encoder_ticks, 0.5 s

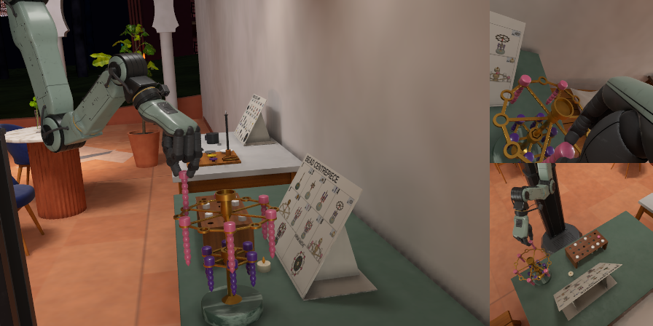R joints 49 8 117 2 -87 -2, 445 -376 336, 1 -2 -100, 70 -72 2, 8, tips 20 37 148, 21 74 149, 8 53 78, -13 51 69. Torso joints 819. Camera 400 -1418 594, 17 96 -23, 98 -19 -5
2600,2142,3381,2065,1056,2023,8,20,37,148,21,74,149,8,53,78,-13,51,69,819

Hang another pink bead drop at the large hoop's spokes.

2600,2108,3329,2066,1144,2020,0,20,41,147,21,71,148,8,53,78,-13,51,69,819
